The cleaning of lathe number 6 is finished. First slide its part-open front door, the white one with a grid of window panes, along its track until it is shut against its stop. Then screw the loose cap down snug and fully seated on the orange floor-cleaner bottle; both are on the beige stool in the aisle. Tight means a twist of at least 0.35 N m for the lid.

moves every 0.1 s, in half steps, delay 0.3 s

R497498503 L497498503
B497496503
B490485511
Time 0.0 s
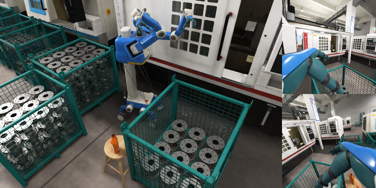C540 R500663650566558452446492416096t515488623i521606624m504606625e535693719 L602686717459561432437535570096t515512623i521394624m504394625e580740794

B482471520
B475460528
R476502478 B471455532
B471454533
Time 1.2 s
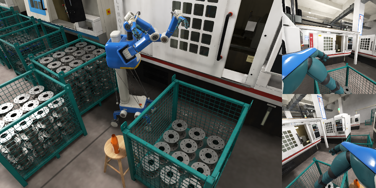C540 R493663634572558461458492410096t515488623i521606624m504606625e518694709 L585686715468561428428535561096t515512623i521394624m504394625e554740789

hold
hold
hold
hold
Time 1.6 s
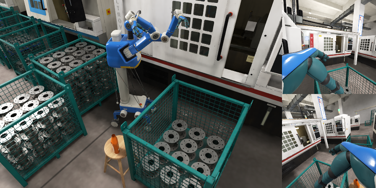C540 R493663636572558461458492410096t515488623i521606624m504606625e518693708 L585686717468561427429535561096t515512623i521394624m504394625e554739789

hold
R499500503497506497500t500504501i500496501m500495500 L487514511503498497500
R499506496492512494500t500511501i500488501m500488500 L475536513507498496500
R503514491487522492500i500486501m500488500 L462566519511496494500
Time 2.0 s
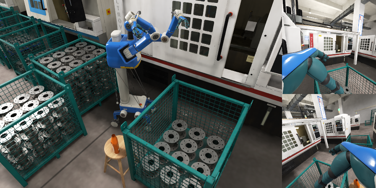C540 R493663635572558461458492410096t515488623i521606624m504606625e518693708 L585686716468561427428535561096t515512623i521394624m504394625e554739788

R509518489484528490500t500513500i500488500m500488500 L456584525515496493500
R511522488484532490500t500512500i500489500m500488500e544590475 L451594529516496491500e500582538
R510522486482532489500t500513500i500489500m500488500e542600455 L449596525516496492500e500574551
R507524483482532489500t500505500i500498500m500499500e536610438 L446598522517498494500
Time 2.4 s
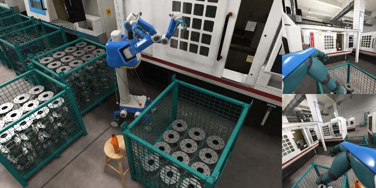C540 R493665633570552450448488415080t515498624i521592626m504595625e522698708 L580695719472565430428534561096t515512623i521394624m504394625e554746790

R506528479481532487500t501514499i500492499m500496499e527616436 L445598518520498496500
R506532475483532487500t500502500i500498500m500499500e517610448 L446596516518500496500
R508534472483530487500t500512499i500490499m500493499e512614460 L446596514518500498500
R508538472483530487500t499497500i500501500m500497500e505612471 L446596514517500501500
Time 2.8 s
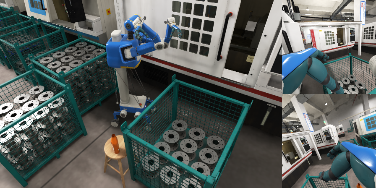C540 R496669629560540431430483430059t515510624i521583626m504585625e529717700 L571715724477574437428531562096t515512623i521394624m504394625e553762798

R507544470483530487500e497618472 L444596514517500501500e483548550
R505552465483530487500 L444596514517502501500e483544556
R501560460482528485500 L444594514518504503500
R497576453484522484500e463634459 L442594511516504505500
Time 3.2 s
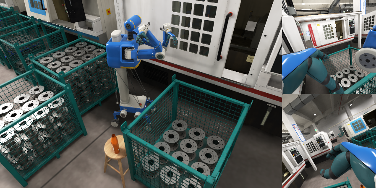C540 R497676623546526415416483449046t515517624i521577625m504580625e532738691 L560735726479581446428525565096t515512623i521394624m504394625e550776803

R493588446486516484500e448634452 L443594506517504507500e479536545
R484594444491506486500e444622466 L441596505518504509500e478532547
R479594448494496489500e446604484 L439596507518506511500
R475590456499486492500e441592480 L439592507516506511500
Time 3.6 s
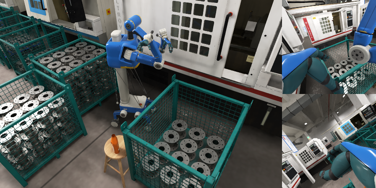C540 R497689614533512406407487466052t515514624i521580625m504580625e528762685 L549755729477586455429516568096t515512623i521394624m504394625e545785812

R472592459504478492500e439584480 L441592507516506511500
R468588460507470496500e447566486 L440592503515508514500
R465582465508466498500e458550493 L439590501516508516500
R472560478506472500500e468534492 L450572502513508515500
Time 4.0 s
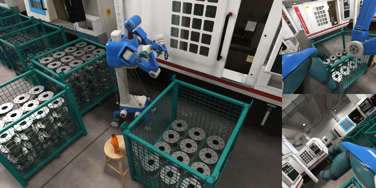C540 R494708604537506407408493463052t515513624i521580625m504580625e517784679 L538774731469589467430503572096t515512623i521394624m504394625e540793819

R481536487506480500500e460530475 L465548501509506510500
R487522492504484501500e414544438 L475536502507504508500
R486518490502486499500e340562397 L477534501506502506500
R484520490504486499500e266556373 L475534500507502508500
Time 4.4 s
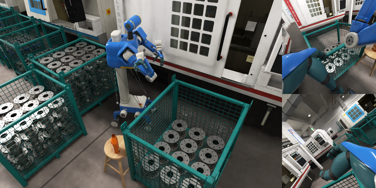C540 R489723598555509417417496445052t515513624i521580625m504580625e507796676 L527790731459589477434489575096t515512623i521394624m504394625e533801822

R484524489504484501500e223524383 L468536498507504508500
R484530490507480502500e231492418 L466542499508506510500
R485530492507480502500e292482463 L466546500508506510500
R488524496506482500500e377490496 L472542503506504511500
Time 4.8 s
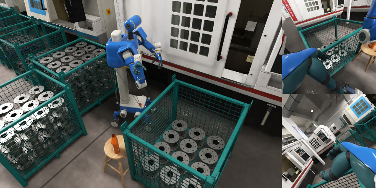C540 R487727596562511422422498437052t515513624i521580625m504580625e480805660 L522798731454587482437482575096t515512623i521394624m504394625e529804823

R491518499504486501500e443506512 L478534503505502509500
R496510499503490501500
L496506501
hold
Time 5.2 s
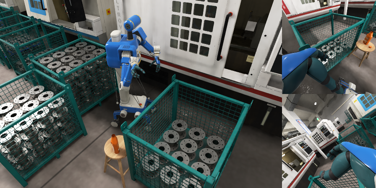C540 R484734594571514431430500428052t515513624i521580625m504580625e438804650 L515806731448584488441474576096t515512623i521394624m504394625e525808824

L499498503500502500500
L499496503
hold
hold
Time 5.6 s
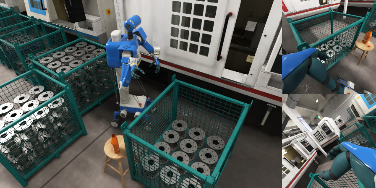C540 R484735593573516433433500426052t515513624i521580625m504580625e435805651 L515808731447584489441473576096t515512623i521394624m504394625e524809824

hold
hold
R496492506 L497496503
hold
L497496503
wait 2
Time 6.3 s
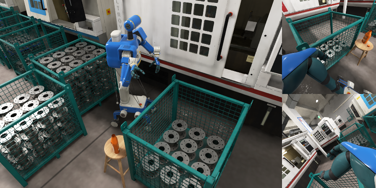C540 R484735594573516433433500426052t515513624i521580625m504580625e435805651 L515808731447584490442473577096t515512623i521394624m504394625e524809824

hold
Le484514489
Le464530474
Le451538461
Le457532466
hold
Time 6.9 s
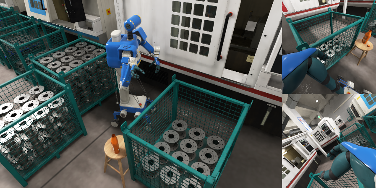C540 R484734594573516433433500426052t515513624i521580625m504580625e436805651 L515808731447584490442473577096t515512623i521394624m504394625e523809823

R499496503
hold
hold
hold
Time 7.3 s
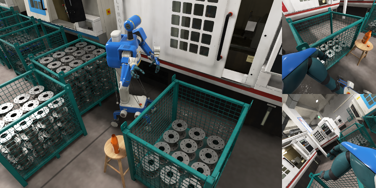C540 R484734594573516433433500426052t515513624i521580625m504580625e436805651 L514808731446584489442473577096t515512623i521394624m504394625e515815817

hold
B500499504
B501499512
B502500524
B503500536
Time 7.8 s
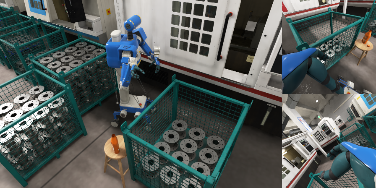C540 R484734594573516433433500426052t515513624i521580625m504580625e436805651 L514808731447584490442473577096t515512623i521394624m504394625e515815817

B503500547
B504499556
B505500565
B505499572
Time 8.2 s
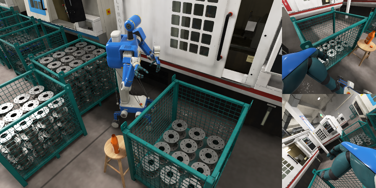C540 R495735596577516438437500422052t515513624i521580625m504580625e443805650 L517808735447584486437473573096t515512623i521394624m504394625e513815822

B505500576
B506499580
B506500582
B506499583
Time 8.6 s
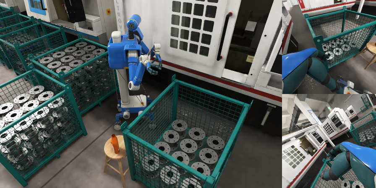C540 R526734608587516453452500412052t515513624i521580625m504580625e465805652 L523808748451584477425473560096t515512623i521394624m504394625e503815833

B506500580
B506499577
B505500571
B504499565
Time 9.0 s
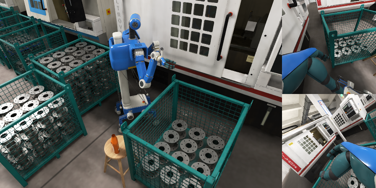C540 R562734631595516474474500403052t515513624i521580625m504580625e493805659 L527808767457584466413473541096t515512623i521394624m504394625e488815844

B504500556
B503500545
B503500535
B502499523
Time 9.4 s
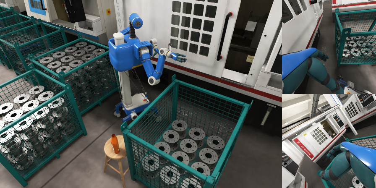C540 R589734658599516494494500400052t515513624i521580625m504580625e516805672 L526808783465584458407473523096t515512623i521394624m504394625e472815851

B501499512
B501495507
B504484511
B507470521
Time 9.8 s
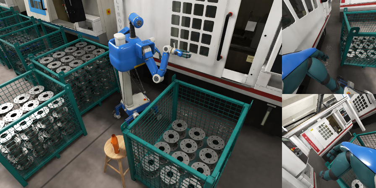C540 R601734674599516505505500400052t515513624i521580625m504580625e526805679 L525808792470584454405473513096t515512623i521394624m504394625e464815853

B511457530
B514447538
B516441543
B517438546
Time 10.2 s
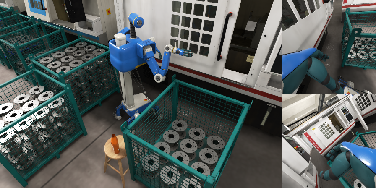C540 R607733677598515509509499400052t515513624i521580625m504580625e534805678 L527807792472584453404473509096t515512623i521394624m504394625e465815849

B517438546
B516442543
B514450538
B511460530
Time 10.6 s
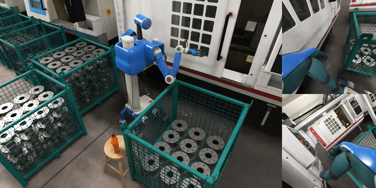C540 R637735678597516520521500402052t515513624i521580625m504580625e562805673 L543808783477584451404473497096t515512623i521394624m504394625e474815835

B507471522
B503485511
hold
hold
